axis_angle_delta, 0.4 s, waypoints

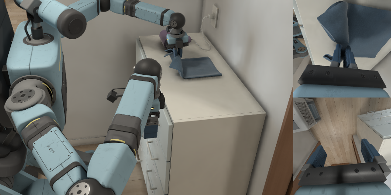R 379 -329 1082, 0 0 -100, 0 100 0, 94. L 661 355 950, 9 1 -100, 100 -1 9, 11. Camera 216 -1152 1729, 16 82 -55, 98 -18 2

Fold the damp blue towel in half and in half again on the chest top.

right position: 0.0 0.0 0.0; rotation: 0.53 0.83 -0.20 0.1
left position: 9.4 0.0 0.5; rotation: 0.26 0.92 -0.28 3.3; gripper: 0.6
